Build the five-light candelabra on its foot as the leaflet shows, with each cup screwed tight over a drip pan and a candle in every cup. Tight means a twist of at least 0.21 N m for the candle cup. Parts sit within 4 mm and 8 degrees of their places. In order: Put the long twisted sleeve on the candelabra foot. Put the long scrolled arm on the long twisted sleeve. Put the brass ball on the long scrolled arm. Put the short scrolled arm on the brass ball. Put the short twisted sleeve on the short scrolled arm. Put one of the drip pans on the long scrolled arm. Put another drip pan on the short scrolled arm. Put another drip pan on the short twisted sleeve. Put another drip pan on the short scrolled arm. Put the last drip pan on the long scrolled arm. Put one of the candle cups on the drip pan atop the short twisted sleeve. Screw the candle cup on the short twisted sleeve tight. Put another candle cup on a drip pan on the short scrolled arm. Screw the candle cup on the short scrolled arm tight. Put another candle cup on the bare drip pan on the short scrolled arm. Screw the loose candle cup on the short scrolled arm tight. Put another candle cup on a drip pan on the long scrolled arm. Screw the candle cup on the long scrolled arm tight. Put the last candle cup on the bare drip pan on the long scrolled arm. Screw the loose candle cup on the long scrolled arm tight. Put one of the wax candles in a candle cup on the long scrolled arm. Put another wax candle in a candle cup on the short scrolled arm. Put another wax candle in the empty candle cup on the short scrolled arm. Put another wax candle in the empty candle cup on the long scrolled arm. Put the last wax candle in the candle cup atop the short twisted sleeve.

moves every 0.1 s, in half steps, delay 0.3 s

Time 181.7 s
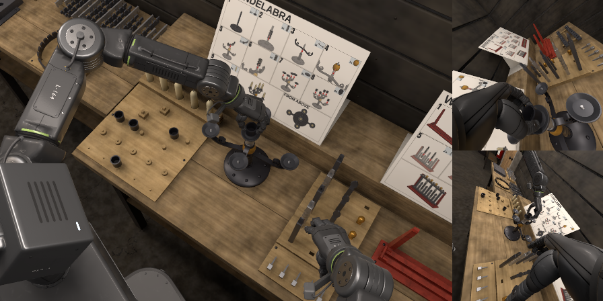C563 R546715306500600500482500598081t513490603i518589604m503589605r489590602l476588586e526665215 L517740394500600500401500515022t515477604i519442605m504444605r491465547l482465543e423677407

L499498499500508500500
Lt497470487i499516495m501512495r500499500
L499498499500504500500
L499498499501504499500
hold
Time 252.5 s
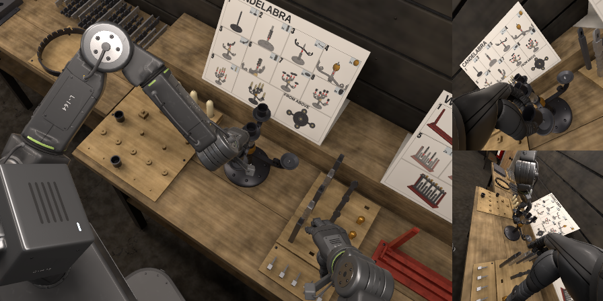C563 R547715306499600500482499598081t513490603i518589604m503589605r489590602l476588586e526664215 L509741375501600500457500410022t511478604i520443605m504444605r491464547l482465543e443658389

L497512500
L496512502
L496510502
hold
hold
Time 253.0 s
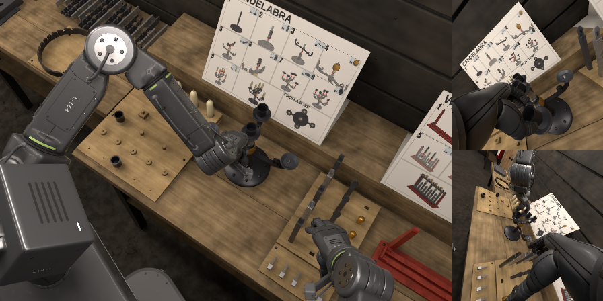C563 R547715306500600500482499598081t513490603i518589604m503589605r489590602l476588586e526664215 L508744375503600502457503410022t511478604i520443605m504444605r491464547l482465543e445660389

L497498500
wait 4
Lt504479493m501509496
L496500502500518500500t504473490i498515495m501512495
L496500502501560501500t504472488i498516494m500513494e456512538
L496500502501602501500t504471488e418540572
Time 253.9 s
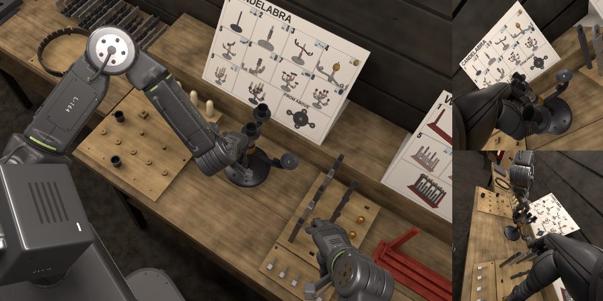C563 R547715306500600500482499598081t513490603i518589604m503589605r489590602l476588586e526664215 L508744375503600502457503410022t511478604i520443605m504444605r491464547l482465543e445660389

L496500502501626501500i498516495e395564586
L495500503503634500500
L495500503503632500500e414542549
L496502502503626500500
L497500503503612500500e471508512
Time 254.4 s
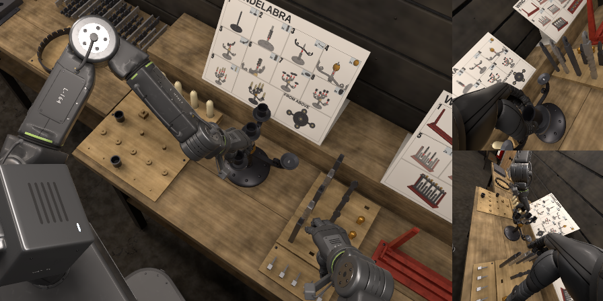C563 R546715306500600500482500598081t513490603i518589604m503589605r489590602l476588586e526665215 L508744375501600501405502468022t513477604i520442605m504444604r491464547l482465543e429667402

L499500501501600499500e484536515
L500500503501592499500
L499500504500600500500
L499500501500614500500
L497502500499626501500t501473489i498518494
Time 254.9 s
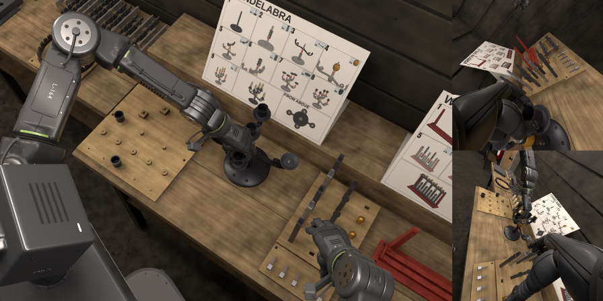C563 R547715306500600501482499598081t513490603i518589604m503589605r489590602l476588586e526664215 L509744376502600503411500546022t513477604i520442605m504444604r491464547l482465543e421673407

L497502500499630501500t500477491i498516495m500512495e578558478
L497502497497598503500t500490497i499507498m500505498
L497502497496548504500t501500500i500499500m501500500
L496502499496478504500t501501500m500499500
L494502500497420503500t500501500i500498500m500498500
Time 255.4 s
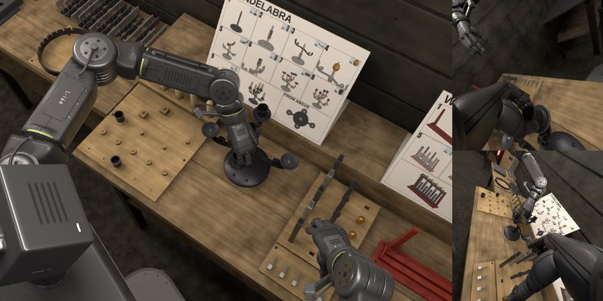C563 R547715306500600500482499598081t513490603i518589604m503589605r489590602l476588586e526664215 L509744376502600502471499596022t513477604i520442605m504444604r491464547l482465543e431688406

L494500500499384501500t500501500i500498500m500498500e433460521
L496498499500372500500t500504500i499496500m500496500r500500501
L497496497497378497500t500506500i499496500m501494500l500502502e470408495
L497496495497390497500r500502505l500502505
L495496493497400497500t499503501i501500500m501499501r500501503e501444487
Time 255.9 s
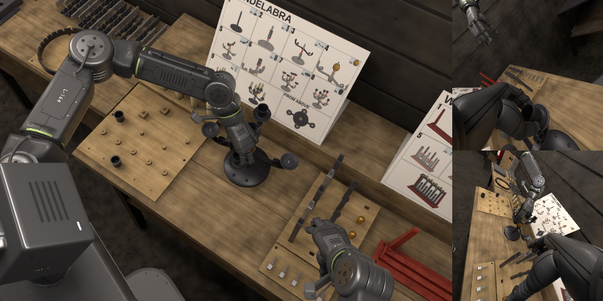C563 R546715306500600500482500598081t513490603i518589604m503589605r489590602l476588586e526664215 L509745376499600502427498569029t514480604i520437605m504440605r491464547l482465543e423683408

L495498493499396499500i501501500r500501505l500500502e505494497
L499496499500382497500t499500500r500501504l501500501e523520499
L501494501501368496500l501500501
L501494501501362496500t500497500i500502500m500502500r500500502l501500503e576500471
L501496499503362497500t500495500i500506500m500506500e600470447
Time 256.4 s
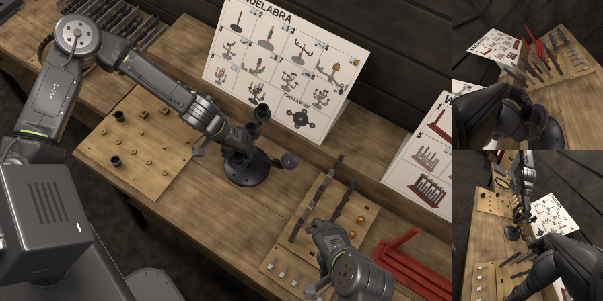C563 R547715306500600500482500598081t513490603i518589604m503589605r489590602l476588586e526664215 L508745375498600500401498483036t513485605i520436605m505437606r491466554l482467548e423673406

L500498497503366500500e610436421
L499496499504402498500t500496500i500506500m500506500e590436422
Lt500498500i499501500m500501500e551452446
L496496502503518500500t501488497i499505498m500506497r500500499l500500499
L496498502501578501500t503476492i498511497m499511495r500500497l500500498
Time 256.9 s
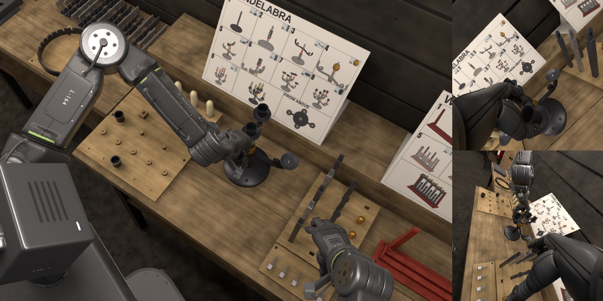C563 R547715306499600500482500598081t513490603i518589604m503589605r489590602l476588586e526664215 L509745375501600499453500412026t512481605i520443606m505442606r491466555l482467550e441666395

L495498503501616501500t504469487i498514495m499515493e412526563
L495498503500632500500t502470488l501500498e405544565
L495498503500632500500t501470488i499515495m500516494r500500498l501500498e410544556
L495500503500628500500t500470488r500500498
L496498502500620497500t499472488m500515494r500500498l500500498
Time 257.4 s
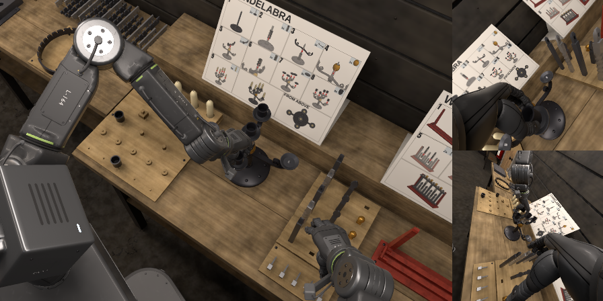C563 R546715306500600500482499598081t513490603i518589604m503589605r489590602l476588586e526664215 L509745375500600499414499449022t515478604i519444605m504444605r491466553l482467548e432667401

L497498503500608497500t499474490i497514496r500500498l500500498e474522514
L499498504498600496500t499476491i497513496m500514494r500500498
L499498504500602497500t500477492i497512497m500513495r500499498l500499498
L499498504497616497500t499478492i498511496r500499498
L499500504496628499500t499480494i498511497m500512496e545584497
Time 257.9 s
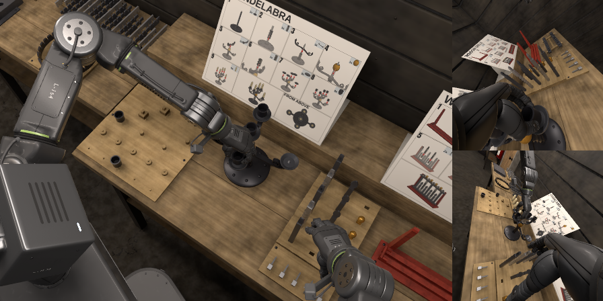C563 R547715306500600501482499598081t513490603i518589604m503589605r489590602l476588586e526664215 L508745375499600501408499540022t514478604i520444605m505443605r492466550l482467545e422672406

L499500501496636499500t498481494m500511496r500499499l500499499
L499498501496612499500t499491498i499506499m500506498
Lt500500499i500501500m500501500r500500501l500500501
L499500501499500499500t500501500i500499500m500499500r500501501l500501501
L497500500499436499500t499501500i500499500e456482517
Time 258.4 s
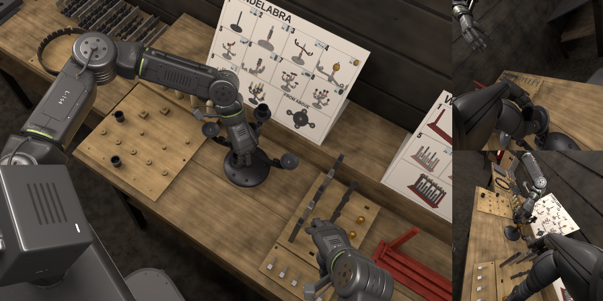C563 R547715306500600500482499598081t513490603i518589604m503589605r489590602l476588586e526664215 L509745375500600501468499595023t514478604i520443605m506443606r492465548l482465543e431689406

L496498502500394500500t499502500i499499500m500498500
L494498500500374500500t500502500i499498500m500498500e440432514
L496496499500374497500t499505500i499495499m500495499r500500502l500500501
L497496497498386496500i500495499l500500503
L497496495496400496500m500498500r500499504e499428483
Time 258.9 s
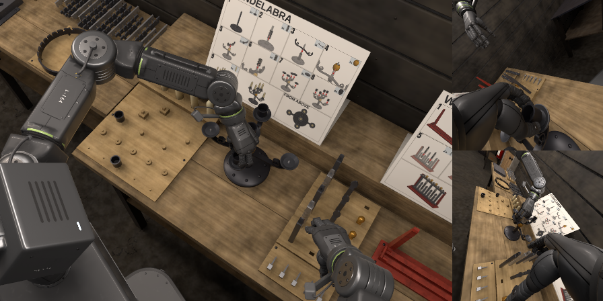C563 R546715306500600500482500598081t513490603i518589604m503589605r489590602l476588586e526664215 L509745376499600502432498573029t514481604i520439606m506440606r492466549l481466544e424684408

L495498493497398497500i500501500r500500503e507480493
L496498496499386499500r500500503l501500501e518512497
L500496500501372496500l500500501
L504494501501364496500r500500502l501501503e568506478
L503494500501362496500t499495500i500504500m500506499r500501502e594482455
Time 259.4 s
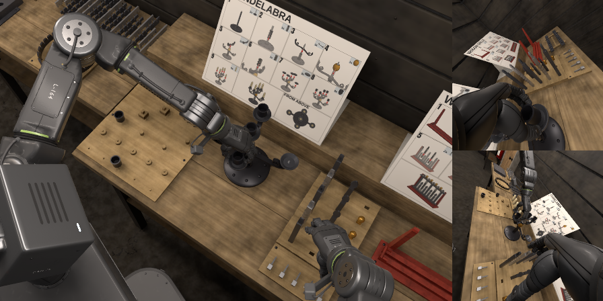C563 R547715306499600500482500598081t513490603i518589604m503589605r489590602l476588586e526664215 L508746375498600500400498498036t513485604i520436605m506436606r492466553l482466547e423672406

L500496497501362499500e612448425
L499496499503386500500i500504500m500505500e600440420
L497496500504430501500t500499500i500504500m500503500
Lt501501500
Lt501494499i500501500m499503499
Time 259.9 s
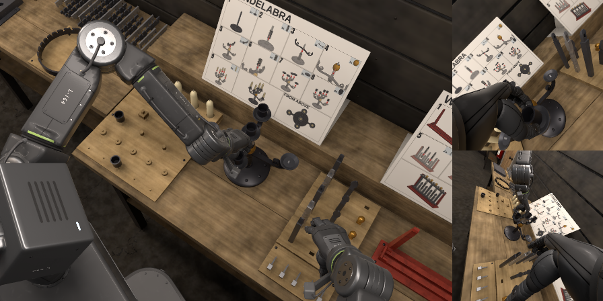C563 R547715306500600500482500598081t513490603i518589604m503589605r489590602l476588586e526664215 L509745375501600498447499415028t512482604i520440605m506442605r492467556l482467550e440666396

Lt502484497i499505499m499507498r500500498l500500498
Lt501481495i499506498m499508497
L499498499500524500500t501480494i499507498m500508497r500500497l501500498
L499500501500570500500t501478493i499508498m500509496l501500498e454496528
L499498501500608500500t502477492i499509497m500511495r500500498e421514553
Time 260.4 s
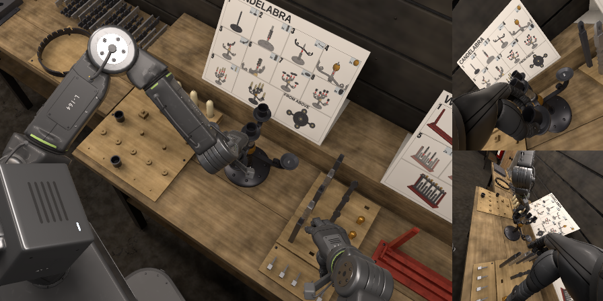C563 R546715306500600500482500598081t513490603i518589604m503589605r489590602l476588586e526664215 L508745375501600500458500409023t513480604i520444605m505444605r492467554l482467549e444664392

L496498502500630500500t502474490i499511497m500512495r500500498l500500498e403534564
L496500502501634499500t502471488i499512496m500513494r500500498l500500498e403544561
L496500502500632497500r500500498e418544547
L496500499499626499500r500500498l500500498
L497500500500614497500t501474490r500500498e466534520
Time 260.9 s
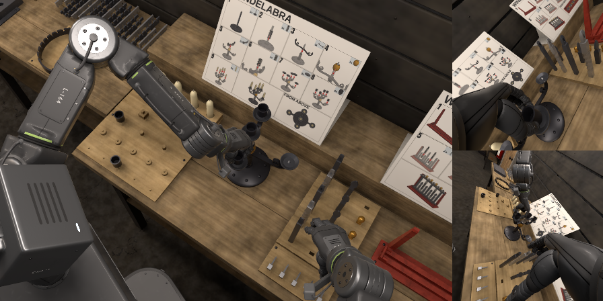C563 R546715306500600500482499598081t513490603i518589604m503589605r489590602l476588586e526664215 L508745375499600500405499470022t513478604i520444605m505444604r492467551l483467545e429668402

L500498500498604496500e477568523
L500498503498606496500
L499500501497616497500r500499499l500499499
L499500501496626499500
L497500500496634499500e571562480
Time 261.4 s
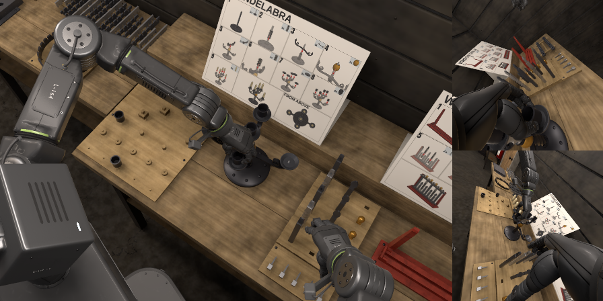C563 R546715306500600500482499598081t513490603i518589604m503589605r489590602l476588586e526664215 L508745375499600501410499544022t512478604i521443605m505443604r492467549l482467544e421679408

L497498500496616499500t501485495i498508498m500508497
Lt500499500i500501500m500501500
L497498500500508500500t500501500i500499500m500499500
L496498499501442501500t499501500i500499500m500499500e461478514
L494498500501398501500t499502500i500498500m500498500
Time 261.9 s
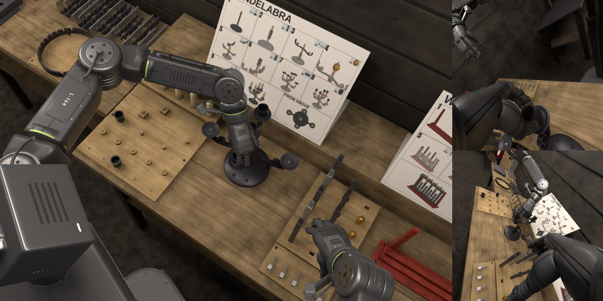C563 R547715306499600500482500598081t513490603i518589604m503589605r489590602l476588586e526664215 L509745376500600500474500597023t514478604i521442605m505443605r492466548l482466543e432691405

L496498499501376499500t500502500i500498500m500498500e437440517
L497498500500374497500t500506500i500495500m500495500r500500502l500500502
L497496497498382496500t500505500i499495500r500501505l500501502
L497496495498390496500i499497500m500498500l500501505
L497498495498390496500i499501500
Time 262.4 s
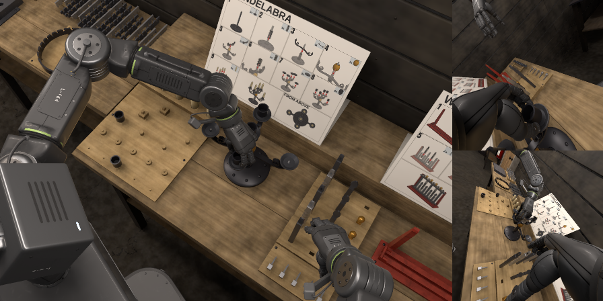C563 R546715306500600500482500598081t513490603i518589604m503589605r489590602l476588586e526664215 L508745376498600502419497559031t513482604i521438605m505438605r492466548l482466543e422682408

L498498496500382497500r500500502l500500502
L501496499501372496500l500500501
L503494500502366494500r499499502l500500502e572498473
L501496499504364496500t500496500i500504500m500504500e594484455
L500496497503364497500t500495500e610452427
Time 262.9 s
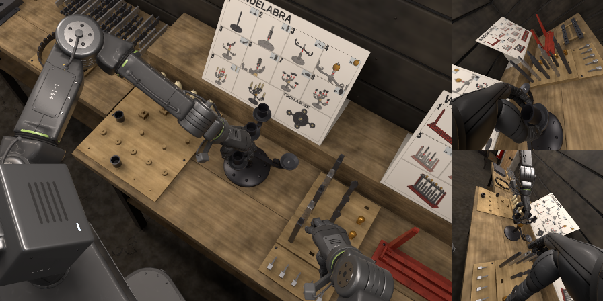C563 R546715306500600500482500598081t513490603i518589604m503589605r489590602l476588586e526664215 L508745375498600500403498475037t513485604i520436605m505436605r492467554l482467548e425673405

L498496496504394498500i500504500m500504500e595442424
L499496499t500497500i500504500m500504500e559452443
L497498500504506501500t500502500i500504500m500504500e507470483
L495498503501568501500i500504500m500504500
L493500502499610501500t501493499m500503499e421522556
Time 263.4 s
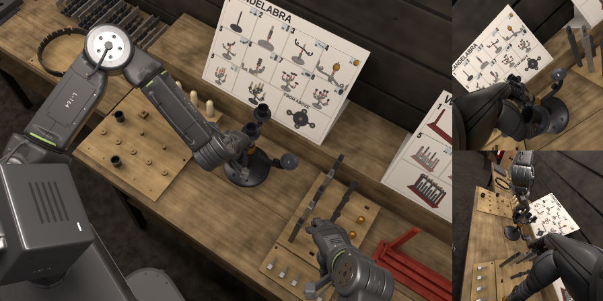C563 R547715306499600500482500598081t513490603i518589604m503589605r489590602l476588586e526664215 L509745375501600500455500411027t513481604i520441605m505441605r491466555l482467550e443665393

L494498500499630501500t501481496i499506498m500507497r500500498l501500498
L494498500500632500500t503471490i498512496m499512495e407546559
L494498500500628500500t502471489i498515495m499514494r500500498
L496498502499622499500t502471488i498517494m500516493r500500498l501500498
L499498501498612496500t501472489r500500498e473526516
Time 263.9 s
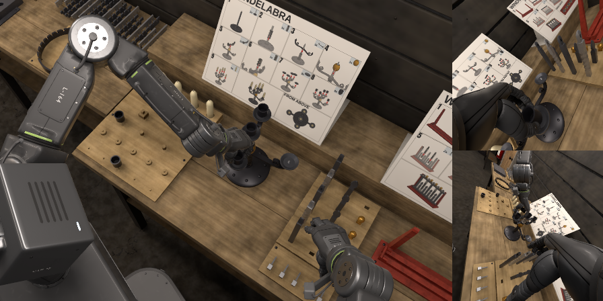C563 R546715306500600500482499598081t513490603i518589604m503589605r489590602l476588586e526664215 L508745375498600500404498473022t514478604i520443605m504444605r491466553l482467548e429668402

L500498500498604496500r500500498l500500498e479570524
L499498501498604496500t501473490i497515495m499515494r500500498l500500498
L497498503497614500500t501474491i497513496m499514495r500500498
L499498501496626499500t500477492m499513495r500500498l500499498
L499500501494634500500t499479493i498513496m499512495r500499498
